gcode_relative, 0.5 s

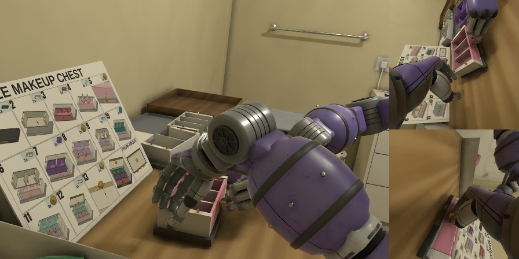R 604 39 46, 81 10 -57, -12 99 -1, 1, tips 16 35 124, 16 58 125, 6 45 62, -10 43 56. L 671 185 87, 39 18 -90, -42 91 0, 36, tips 15 -21 124, 21 -73 125, 4 -72 125, -13 -72 121. Base. Camera 500 728 426, 24 -92 -32, -95 -28 9

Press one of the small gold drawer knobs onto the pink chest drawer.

T1 G91 G1 X4.0 Y-0.2 Z-0.3 A0.0 B0.0 C0.0 S0.5
T2 G91 G1 X0.0 Y0.0 Z0.0 A0.0 B0.0 C0.0 S36.3
